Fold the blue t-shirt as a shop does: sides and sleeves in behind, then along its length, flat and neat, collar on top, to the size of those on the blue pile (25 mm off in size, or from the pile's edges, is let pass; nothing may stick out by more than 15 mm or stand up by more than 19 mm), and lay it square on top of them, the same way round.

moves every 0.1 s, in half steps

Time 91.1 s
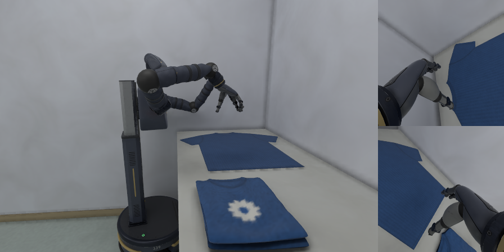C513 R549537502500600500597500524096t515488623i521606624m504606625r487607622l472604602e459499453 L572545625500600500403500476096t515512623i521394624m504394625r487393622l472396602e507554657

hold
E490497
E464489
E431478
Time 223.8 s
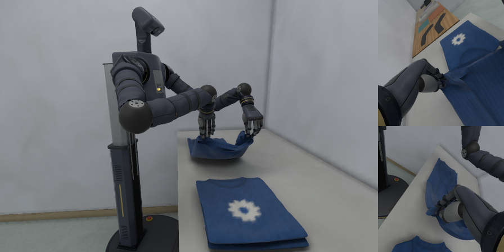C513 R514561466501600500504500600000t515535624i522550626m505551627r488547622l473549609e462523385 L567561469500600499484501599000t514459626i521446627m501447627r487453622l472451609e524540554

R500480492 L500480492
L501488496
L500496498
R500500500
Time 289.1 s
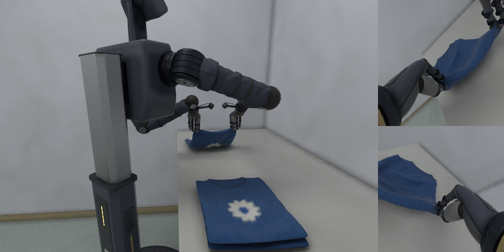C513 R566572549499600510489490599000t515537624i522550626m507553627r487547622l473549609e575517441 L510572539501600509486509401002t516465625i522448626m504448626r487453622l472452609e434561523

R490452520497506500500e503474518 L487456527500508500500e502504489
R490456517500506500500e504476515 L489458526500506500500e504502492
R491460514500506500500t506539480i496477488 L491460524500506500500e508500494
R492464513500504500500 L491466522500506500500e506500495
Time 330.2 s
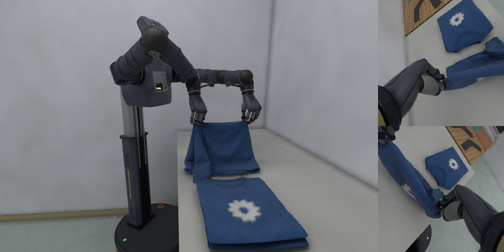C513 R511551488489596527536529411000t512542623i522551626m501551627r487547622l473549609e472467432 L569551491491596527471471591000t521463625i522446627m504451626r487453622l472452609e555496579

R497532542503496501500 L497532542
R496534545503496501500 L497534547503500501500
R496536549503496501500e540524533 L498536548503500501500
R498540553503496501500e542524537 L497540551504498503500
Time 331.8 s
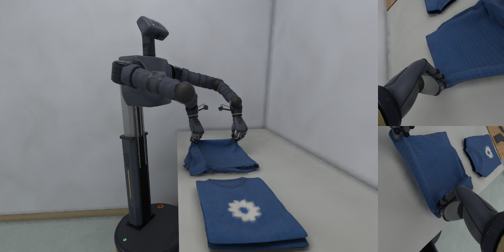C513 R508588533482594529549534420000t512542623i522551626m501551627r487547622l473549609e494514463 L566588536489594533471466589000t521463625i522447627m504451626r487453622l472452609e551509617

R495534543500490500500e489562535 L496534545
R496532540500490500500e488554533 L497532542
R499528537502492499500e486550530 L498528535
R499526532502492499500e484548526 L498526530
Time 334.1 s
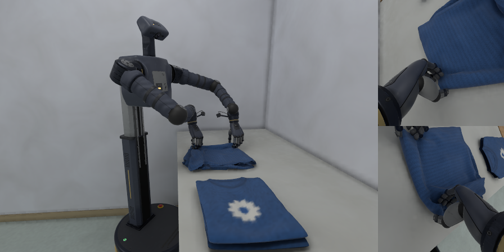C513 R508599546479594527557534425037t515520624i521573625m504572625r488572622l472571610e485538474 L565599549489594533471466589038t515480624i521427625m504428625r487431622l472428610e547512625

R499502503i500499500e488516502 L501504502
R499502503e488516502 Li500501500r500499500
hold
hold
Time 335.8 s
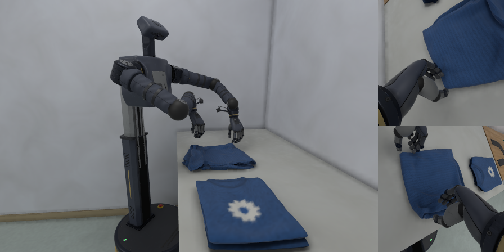C513 R509577536479595521570530435037t515521624i521572625m504573625r488573622l472575609e487531465 L565590551489594533471466589037t515479624i521428625m504428625r488427622l472426609e546508628

R511458431495472494500e504426426 L499476503
R513460421495472494500e484438418 L501476502
R514462414497472495500e468446413 L499476503497500499500
R515464408497470495500 L497474504496498497500
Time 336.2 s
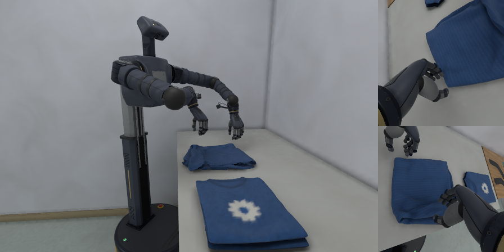C513 R512569521480597515582525448037t515521624i521572625m504573625r488573622l472575609e484516448 L566586551489594532470466589037t515479624i521428625m504428625r488427622l472426609e546506630

R514472407495470494500 L498476505495498498500
R513478408494470492500 L499476507492498497500
R509486414496470493500 L500476509491498496500
R506490420496470493500 L500474509491498496500
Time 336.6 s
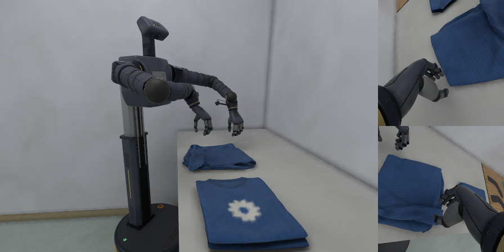C513 R514564499483598506594518470037t515521624i521572625m504573625r488573622l472575609e471507430 L566580552492596526468473591037t515479624i521428625m504428625r488427622l472426609e544504635

R504496426498468492500 L500476509492498497500
R503500428501468493500 L501478511490498498500
R504500430502470495500 L501478511489498497500
R505498432501470493500 L502478512491496496500
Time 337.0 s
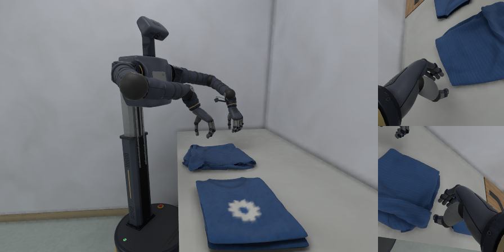C513 R515564485486599503598514490037t515521624i521572625m504573625r488573622l472575609e453503418 L566576554493598519466479592037t515479624i521428625m504428625r488427622l472426609e540502641

R502500436501470493500 L502480512492496497500
R502500438501470493500 L502480512492498497500
R503500440502470495500 L502480512492498497500
R503500442502470495500 L502482512492498497500
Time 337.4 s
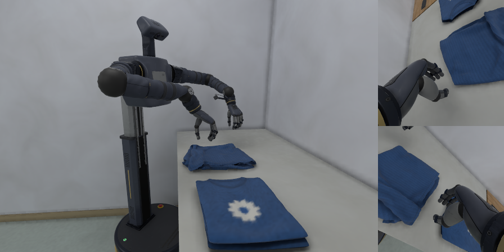C513 R516564471491600501599509513037t515521624i521572625m504573625r488573622l472575609e438499413 L566571557495599513464486592037t515479624i521428625m504428625r488427622l472426609e537500646

R504500446500472496500 L502484512492498497500
R503500449500474496500 L503484514492498497500
R502500452502476495500 L503486514494498497500
R501500454502476495500 L504486512494498497500
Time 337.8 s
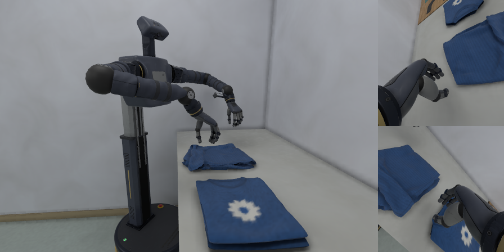C513 R517564459495600500594505534037t515521624i521572625m504573625r488573622l472575609e430497412 L567568559498600507462493592037t515479624i521428625m504428625r488427622l472426609e533498650

R501500459499478494500 L503488510494498497500
R503500462499480494500 L503488510495498498500
R502500465500480496500 L502490512495498498500
R502500470501482497500 L501490511495500498500
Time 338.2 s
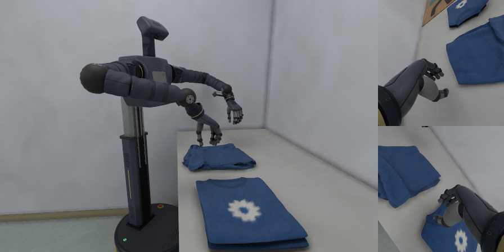C513 R517564451499600500588501548037t515521624i521572625m504573625r488573622l472575609e426496411 L568565562499600502461498592037t515479624i521428625m504428625r488427622l472426609e530497654

R501500472501484497500 L500492509495500498500
R501500477501486497500 L502494508
R500500487e497494499 L502496504497498499500
hold
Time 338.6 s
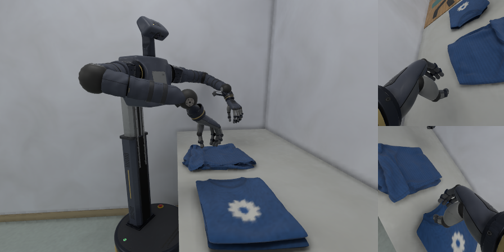C513 R517564447500600500584500555037t515521624i521572625m504573625r488573622l472575609e425496411 L568564563500600500460500592037t515479624i521428625m504428625r488427622l472426609e528496655

hold
R500500500
R498502501500498500500t500503500i500497500m500497500r500497500l500497500 L499502498t500498500i500502500m500502500r500502500l500501500
R497506506500492500500t500509499i500496500m500498500 L500506482t500493499i500503500m500502499
R493512513502488499500t500503500i500498500m500497500 L502512465498502501500t500498500i500502500m500501500
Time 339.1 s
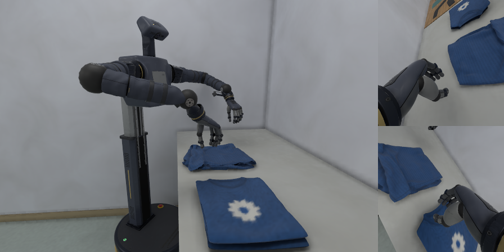C513 R517564447500600500583500556033t515523624i521571625m504571625r488571622l472573609e425496411 L568564562500600500460500592034t515478624i521429625m504429625r488428622l472426609e529496654

R491516518502484499500t501510498i500495499m500497499 L506518452497502499500t500493499i500503500m500502500
R489520522502482499500t500498500i500501500m500499500 L507520444t500502500i500499500m500500501
R489520526502478499500i500501500 L507522435496500497500i500499500
R488522529504476498500 L506522429t500504501m500499500e541518449
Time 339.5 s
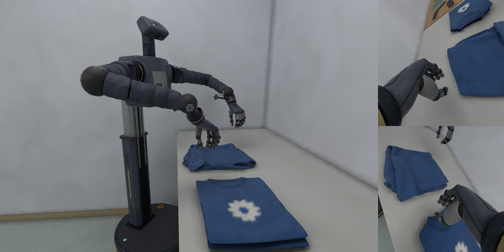C513 R515569452501600501574498568027t515527624i521569625m504569625r488570622l472572609e426499412 L570569549501600498461502592031t515475624i521430625m504430626r488429622l472426609e536501646

R486526530504474498500 L506526425496502497500
R484528531504472498500 L508526421496502497500
R484528533504472498500 L507530418495500498500
R484528533504472498500 L507530415494500497500
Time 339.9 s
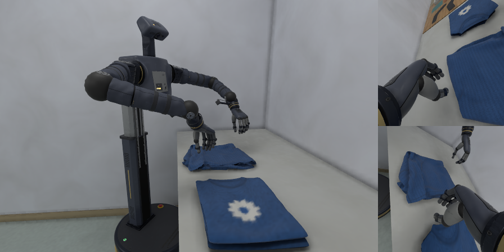C513 R512574459502600504559496581029t515525624i521569625m504569625r488570622l472572609e428503412 L571575532502600495461505592033t515477624i521430625m504429625r488429622l472426609e544507632

R485528535504470498500 L507530415494502497500
R484528533504470498500 L507528415
R484528533504472498500 L508530417496500497500
R485528532504474498500e522514507 L508528419495500496500
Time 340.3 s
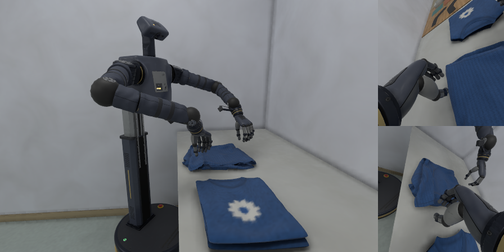C513 R509580467502600507539493592029t515525624i521569625m504569625r488570622l472572609e432508414 L573581514503600492462509592033t515477624i521430625m504429625r488429622l472426609e549514616

R484526531502474499500 L508526424495502498500
R485524528502476499500 L508524428495502498500
R487522527504478498500 L507522435
R490518523502480499500 L505520441496500497500
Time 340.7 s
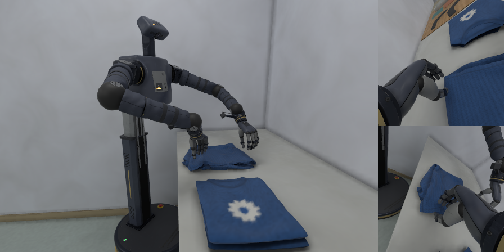C513 R506585472501600509524491597029t515525624i521569625m504569625r488570622l472572609e436511415 L574586499504599489464512592033t515477624i521430625m504429625r488429622l472426609e550520601

R491516521502482499500 L505518450496500497500e499512451
R491514518502486499500 L504514460
R494508510502492499500 L501506477
R497502504
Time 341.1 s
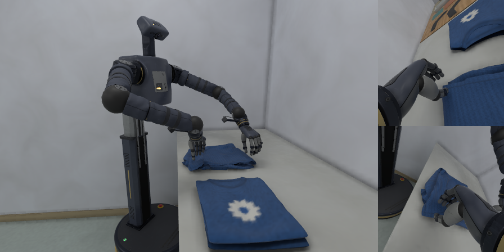C513 R504589477501599511512489599029t515525624i521569625m504569625r488570622l472572609e438513416 L575590489505599488464513592033t515477624i521430625m504429625r488429622l472426609e550522593

L500500500
hold
hold
R500508500 L500506500
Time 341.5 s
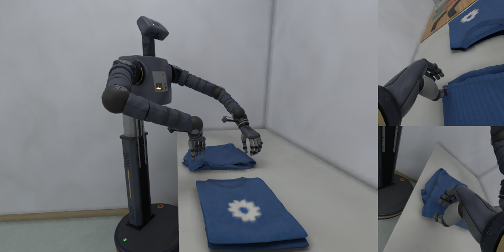C513 R504589477501599511511489599029t515525624i521569625m504569625r488570622l472572609e438514416 L575590489505599487464513592033t515477624i521430625m504429625r488429622l472426609e550522593

R500516500 L501512502
R500522500 L501516502
R502524499 L500518500
R502528499 L500520500
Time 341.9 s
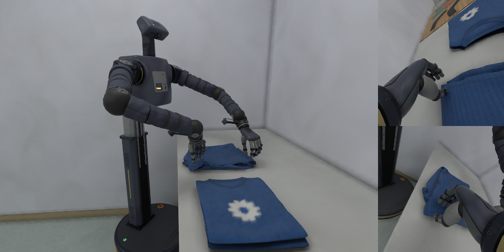C513 R504593477501599511511489599029t515525624i521569625m504569625r488570622l472572609e439516417 L575593489505599487464514592033t515477624i521430625m504429625r488429622l472426609e549524592

R501532497 L501522502
R499532498 L501524502
R500530500e510510506 L501524502
R500530500 L501522502
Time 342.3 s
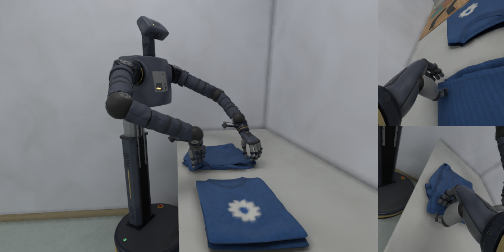C513 R504600476501599511511489599029t515525624i521569625m504569625r488570622l472572609e440519419 L575598489505599488464513592033t515477624i521430625m504429625r488429622l472426609e548526591

R502526499 L500518500
R500524500 L500516500
R500518500 L500514500
R497510499
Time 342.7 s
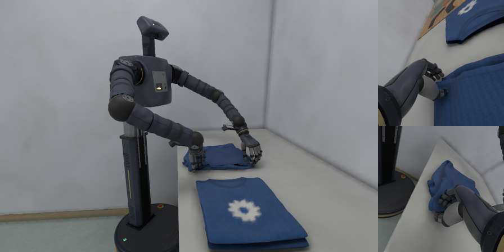C513 R504605476501599511512489599029t515525624i521569625m504569625r488570622l472572609e441522420 L575601489505599487464513592033t515477624i521430625m504429625r488429622l472426609e547528590

R499504498r499501500
hold
hold
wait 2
R501502502498500501500t500503500i500496500m500496500r500495500l500495500 L499502503t500494500i500504500m500505500r500505500l500505500
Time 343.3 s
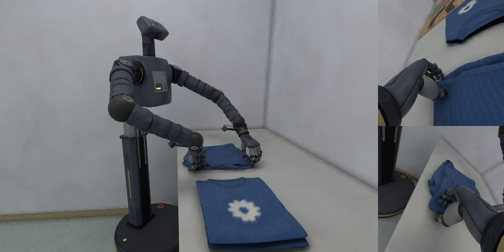C513 R504605476502599511511489599029t515525624i521569625m504569625r487570621l472572609e441522420 L575602489505599487464513592032t515477624i521430625m504429625r488429622l472427609e547528590

R500502504 L498502505
R501500506t500503500i500496500m500495500r500495500l500495500 L498502505t500495500i500504500m500505500r500505500l501505500
R501500506t500503500i500496500m500495500r500495500l500495500 L498502505t500495500i500504500m500505500r500505500l501506500
R501502506i500496500m500496500l500495500 L498502505i500504500m500505500r500505500l500506500
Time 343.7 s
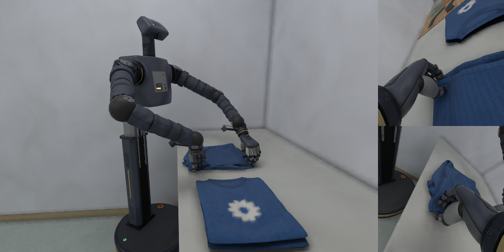C513 R504605478502599510511490599019t515529624i521563625m504563625r487563621l472564609e442522420 L575602490505599487464513592019t515470625i521435625m504437626r488436622l473435609e547528591

R500502504t500503500i500496500m500495500r500496500l500495500 L497502506t500496500i500504500m500505500r500505500l500506500
R500500504t500503500i500496500m500495500r500496500l500495500 L497502506t500495500i500504500m500505500r500505500l500506500
R501500506t500503500i500496500m500495500r500496500l500495500 L498502505t500495500i500504500m500506500r500505500l500506500
R501502506t500503500i500495500m500495500r500496500l500495500 L498502505t500495500i500505500m500506500r500506500l500506500
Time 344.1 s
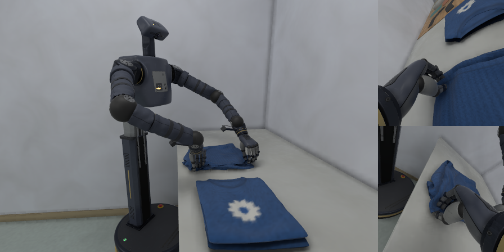C513 R505605479501599510512490599011t516532624i521558625m504557625r487558621l472558609e442522420 L574603492505599487464514592009t515465625i521440626m504443626r488442622l472442610e547528592

R500502504t500504500i500495500m500495500r500496500l500494500 L498502505t500494500i500505500m500506500r500506500l500506500
R499502503i500495500m500495500r500496501l501494500 Lt500493500i500506500m500506500r500506500l500506500
Rt499504500i500495500m500495500r500496501l501494500 Lt500493499i500506499m500506499r500506500l500506500
R500502500t499504500i500495500m500495500r500495500 Lt500491499i500507500m500507499r500506499
